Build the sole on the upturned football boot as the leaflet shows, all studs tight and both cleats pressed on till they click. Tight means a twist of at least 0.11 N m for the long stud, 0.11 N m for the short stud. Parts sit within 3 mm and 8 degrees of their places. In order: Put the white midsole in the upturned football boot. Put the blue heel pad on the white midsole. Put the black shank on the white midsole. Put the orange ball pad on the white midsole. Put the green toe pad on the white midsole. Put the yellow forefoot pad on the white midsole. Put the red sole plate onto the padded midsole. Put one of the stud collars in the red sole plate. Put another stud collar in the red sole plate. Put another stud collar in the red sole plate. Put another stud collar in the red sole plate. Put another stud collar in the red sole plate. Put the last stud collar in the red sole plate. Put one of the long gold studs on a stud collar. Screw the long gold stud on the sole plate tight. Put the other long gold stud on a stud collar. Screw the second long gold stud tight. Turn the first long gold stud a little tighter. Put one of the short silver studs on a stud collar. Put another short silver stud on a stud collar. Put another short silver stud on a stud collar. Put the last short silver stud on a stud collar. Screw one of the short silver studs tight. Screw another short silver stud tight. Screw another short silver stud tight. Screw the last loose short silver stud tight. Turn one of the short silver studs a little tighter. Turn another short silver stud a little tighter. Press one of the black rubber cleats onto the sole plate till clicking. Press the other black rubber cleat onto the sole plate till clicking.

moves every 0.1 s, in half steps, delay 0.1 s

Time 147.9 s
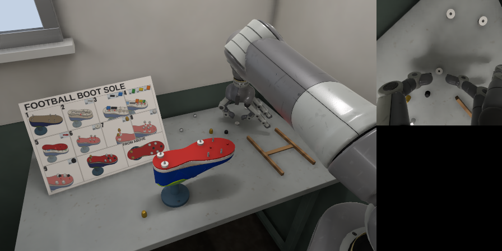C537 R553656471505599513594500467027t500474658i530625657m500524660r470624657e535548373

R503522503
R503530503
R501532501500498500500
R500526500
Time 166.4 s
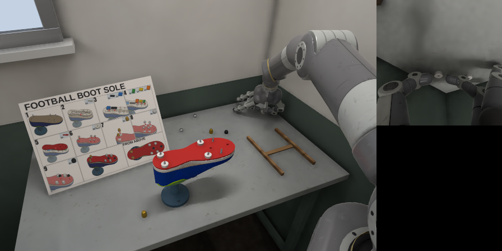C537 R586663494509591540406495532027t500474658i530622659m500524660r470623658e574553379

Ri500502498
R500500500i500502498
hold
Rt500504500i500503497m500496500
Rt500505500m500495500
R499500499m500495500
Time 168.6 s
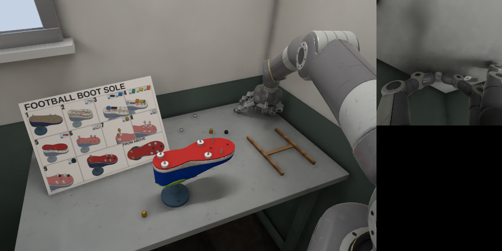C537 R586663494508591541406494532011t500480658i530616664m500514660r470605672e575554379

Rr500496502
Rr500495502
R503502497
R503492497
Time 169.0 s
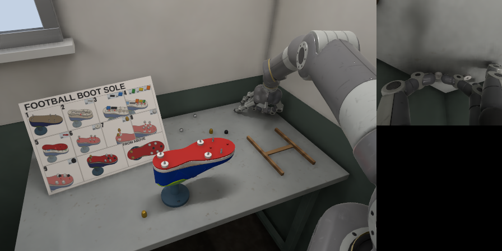C537 R586663494508591541406493532011t500480658i530615665m500514660r470597675e575554379

R497480494499506496500
R481466476497524497500
R467454460499542499500
R457446447500556497500
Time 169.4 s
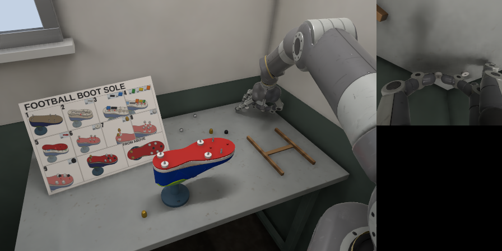C537 R584657490513591538410494544011t500480658i530608670m500514660r470595676e571547378

R455444441499564499500
R454442440499566499500
R454442440499566499500
R452442438497566497500
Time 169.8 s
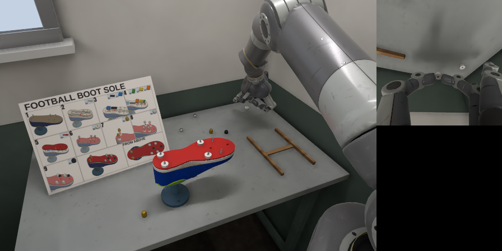C537 R574645477529591529440494580011t500480658i530608670m500514660r470595676e550533373

R454444437496566498500
R452446435497566500500
R454446434499566499500
R453450432497566497500
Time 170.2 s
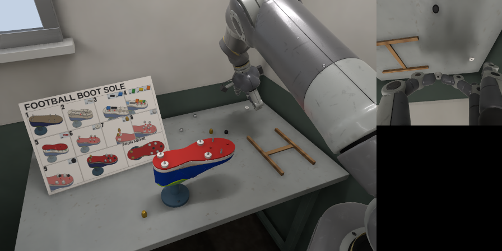C537 R565633463539591512485494599011t500480658i530608670m500514660r470595676e535528367

R453454432497568500500
R454460431497566500500
R454464428497566500500
R452468425497566500500
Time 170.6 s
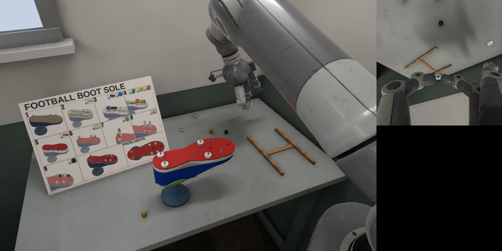C537 R556625449540591494528494596011t500480658i530608670m500514660r470595676e527525361

R450472424497566500500
R452478422497566500500
R450482424496566501500
R447486421496566501500e477482475
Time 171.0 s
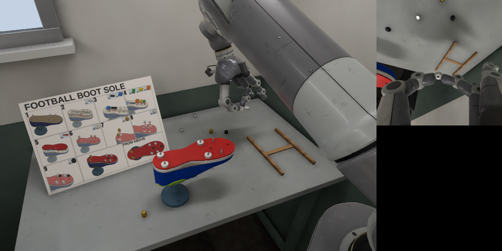C537 R544618430531592474574494566011t500480658i530608670m500514660r470595676e521521356

R445490418497566500500e471478467
R445496418497566500500
R449500419499566501500
R453500421499566501500
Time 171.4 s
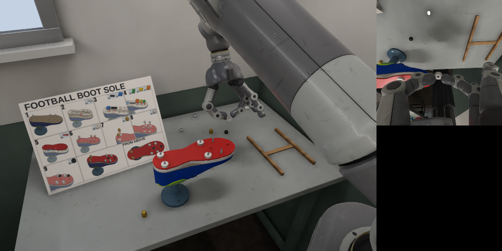C537 R532616413514591462597494523011t500480658i530608670m500514660r470595676e516516349

R453500421499564501500
R454498431499556501500
R460498444499546501500
R474500462497530500500
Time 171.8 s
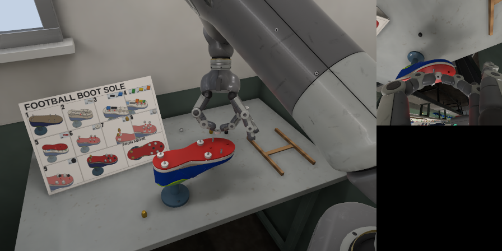C537 R523616398497592460598495482011t500480658i530608670m500514660r470595676e511508339

R486498478497516500500
R493498490
Rr500501500
Rt500503499i500503498m500496498r500505498
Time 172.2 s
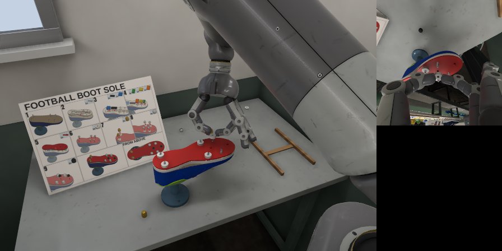C537 R519616392491591460594495467011t500480658i530608670m500514660r470595676e509506334

Ri500505496r500509496
Ri500506495r500510495
Ri500506496r500509495
hold
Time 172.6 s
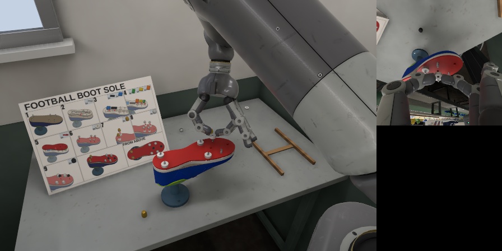C537 R519616392491591460594495468011t500480658i530609670m500514660r470604672e509506335

Ri500507495r500504497
hold
R501502504506500500500
R501504507511500498500
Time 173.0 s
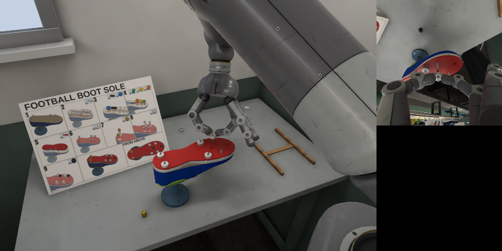C537 R519616392491591460594495468011t500480658i530615666m500514660r470608669e509506335

R501504507513500496500
R503504506511500498500
R504504507513500499500
R504504507510500499500
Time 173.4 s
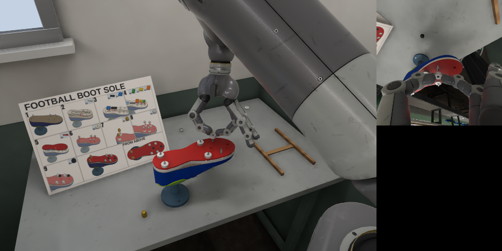C537 R519617394492595468594497467011t500480658i530616665m500514660r470609668e507505331

R503506503506500497500
R501510501
R500512500
R500512500
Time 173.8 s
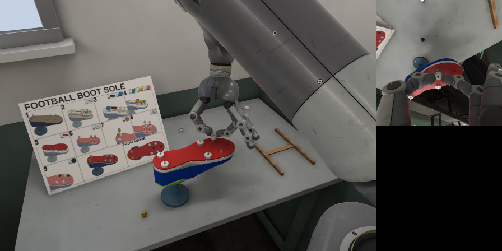C537 R520619395493596472594497467011t500480658i530616665m500514660r470609668e506505330

R500512500
R500512500
R501510499
R501510499
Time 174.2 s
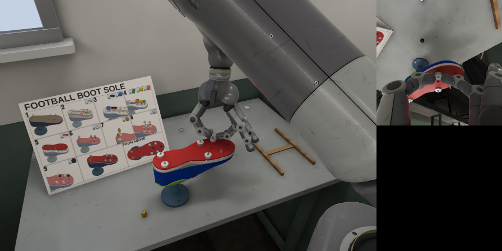C537 R520621395493596472594497467011t500480658i530616665m500514660r470609668e505506330

hold
hold
hold
Rt500501499m500498499r500501500
Rt500500499m500500501r500499500
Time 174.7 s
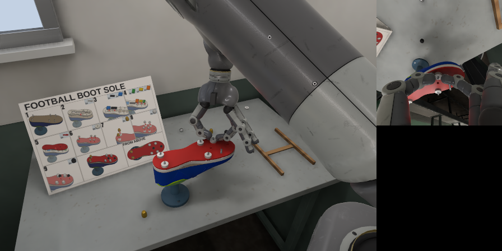C537 R520622395493596472594497467011t500480659i530616665m500514660r470609668e505507331

Rt500498500m500502500r500499500
Rt500497500m500504500
R500500500t500496500m500505500r500501500
Rt500494500i500504497m500509500r500508495
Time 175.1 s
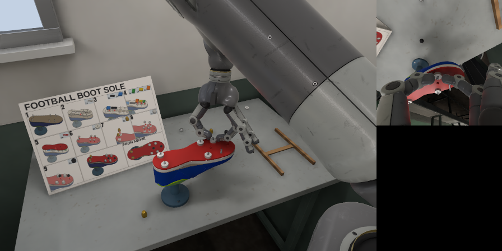C537 R520622395493596472594497467015t500478658i530616665m500516660r470608668e505507331

Rt500496500i500506495r500511492
Ri500506495r500512491
Ri500505495r500509493
Ri500504496r500506496
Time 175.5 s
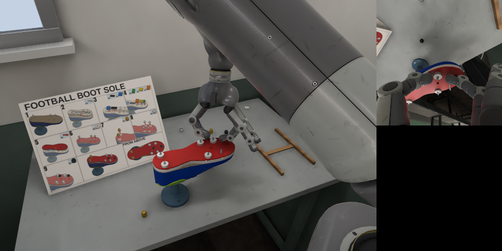C537 R520622395493596472594497467027t500474658i530621660m500524661r470620660e505507331

hold
Rt500501500i500505496
hold
hold
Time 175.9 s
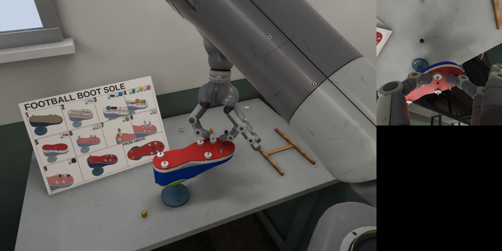C537 R520622395493596472594497467027t500474658i530622660m500524661r470624657e505507331

R499482501r500500499
R497466503501496501500
R490462507503478500500r500501499
R481466512504458499500e502490487
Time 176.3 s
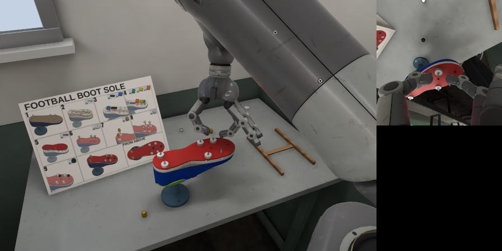C537 R519618396494596473595498470027t500474658i530625657m500524661r470624657e506505330

R472470520504444499500e499494490
R469474525506440500500
R469474528506440500500
R472476528504440502500
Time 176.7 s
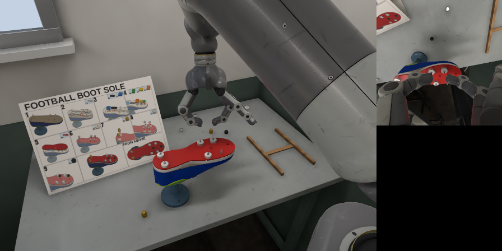C537 R513611400505597477599498512027t500474658i530625657m500524661r470625657e506503327

R472478525506440503500
R472478525506440503500
R472476525506438503500
R472478525504440504500
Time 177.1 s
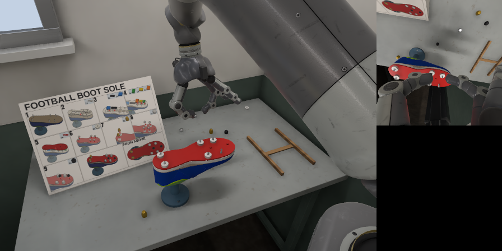C537 R507606406513598484583498556027t500474658i530625657m500524661r470625657e508500327

R472480525504440504500
R472478525504440504500
R472476523504440507500
R473476521503440506500
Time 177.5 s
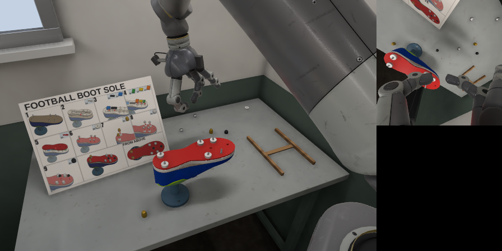C537 R502602411515599492554499584027t500474658i530625657m500524661r470625657e511498327

R473476521503440506500
R472478523501440507500
R473478524500440506500
R473476527500440506500
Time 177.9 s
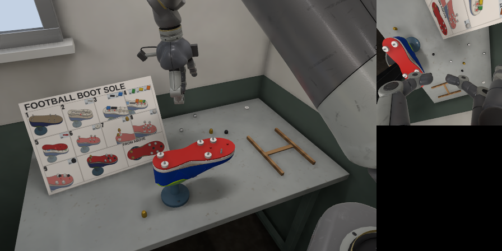C537 R495596417511599500504499600027t500474658i530625657m500524661r470625657e515495328

R472476525498440507500
R473476527498440507500
R474476528497440506500
R473478527497440506500
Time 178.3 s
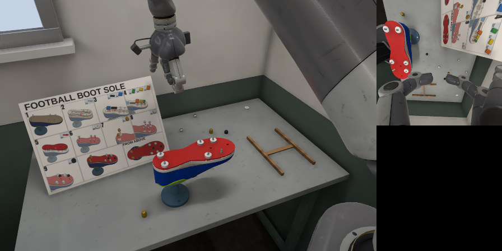C537 R489591423506600503458500591027t500474658i530625657m500524661r470625657e519495332

R473480527497440506500
R475478526496442504500
R478480523496450504500
R481484520497460503500
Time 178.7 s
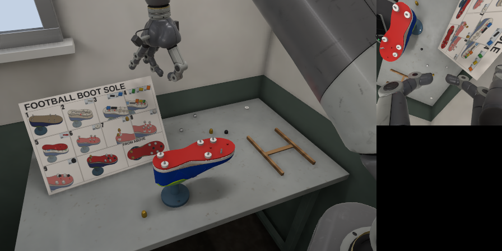C537 R483586429502600501423501563027t500474658i530625657m500524661r470625657e522499339

R486488515497474503500
R491492508499486501500
R496496504
hold
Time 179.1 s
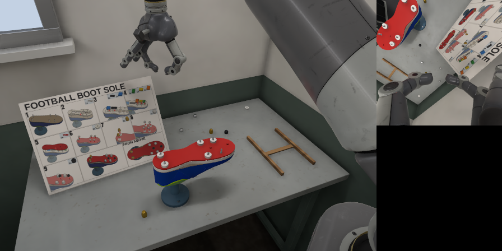C537 R480584431500600500413501549027t500474658i530625657m500524661r470625657e522502343

hold
hold
B500500497
B500500487
B500500473
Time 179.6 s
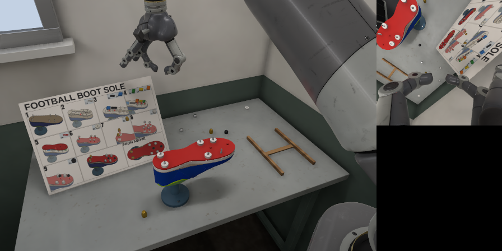C537 R480584432500600500413501549027t500474658i530625657m500524661r470625657e522503343

R506500503 B500500460
B500500449
R504500502 B500500440
B500500432
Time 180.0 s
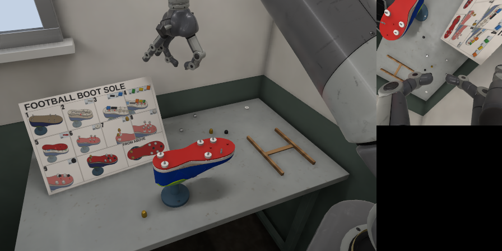C537 R499584442501600500419501559027t500474658i530625657m500524661r470625657e531503349

B500500428
B500500426
B500500428
B500500432
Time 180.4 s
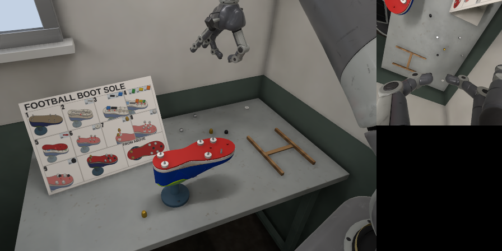C537 R538584456500600500433501575027t500474658i530625657m500524661r470625657e548503358

B500500439
B500500448
B500500459
B500500472
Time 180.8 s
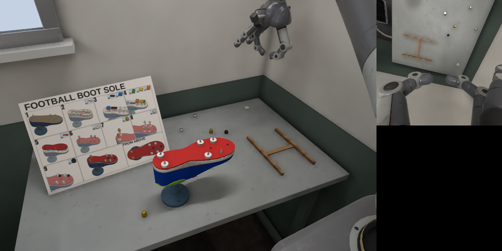C537 R569584460500600500447500585027t500474658i530625657m500524661r470625657e565503363

R497500500 B500500486
R494500500 B505500496
B519500500
B534500501
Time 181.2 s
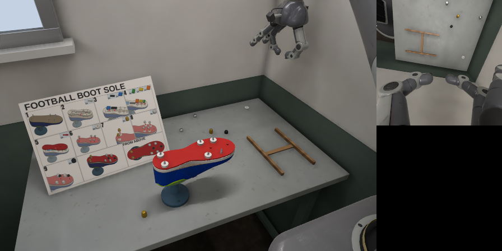C537 R583584461500600500453500589027t500474658i530625657m500524661r470625657e570503364

B543500501
B543500501
B535500501
B520500500
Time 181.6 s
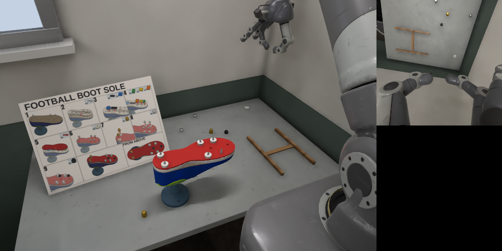C537 R577584475500600500453501588027t500474658i530625657m500524661r470625657e563503380

hold
hold
hold
hold
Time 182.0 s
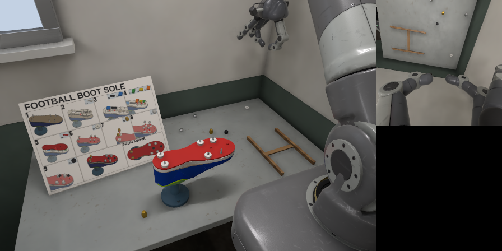C537 R574584481500600500453501588027t500474658i530625657m500524661r470625657e562503385

hold
hold
hold
hold
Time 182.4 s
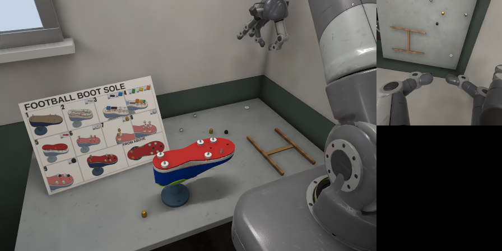C537 R574584481500600500453500588027t500474658i530625657m500524661r470625657e562503385

R500504500500498500500
R499518501501492499500
R497538503503484497500
R493562504503472497500
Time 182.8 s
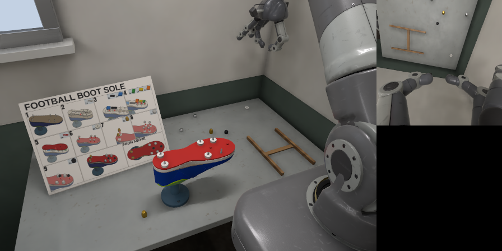C537 R574585482500600500452500588027t500474658i530625657m500524661r470625657e562503385

R491582505504462496500
R491596505507458496500
R491600502509456495500
R492602500510454496500
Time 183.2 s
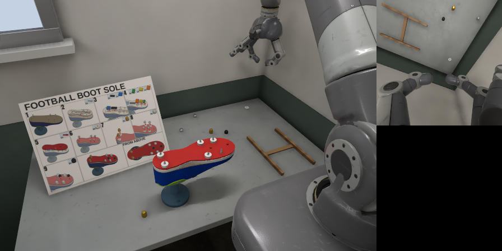C537 R573600483503600503433500574027t500474658i530625657m500524661r470625657e561505386

R491600502510454496500
R494602505510454496500
R491604508510454499500
R495602515511454501500
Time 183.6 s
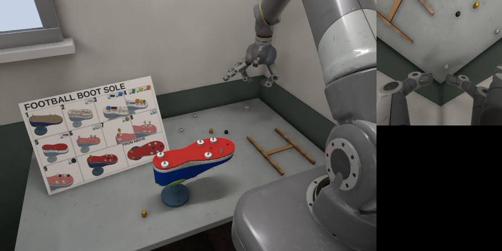C537 R571625484503599511410498543027t500474658i530625657m500524661r470625657e563510390

R497596524511452501500
R499588541510454502500
R499578555510456502500
R500558559510462502500
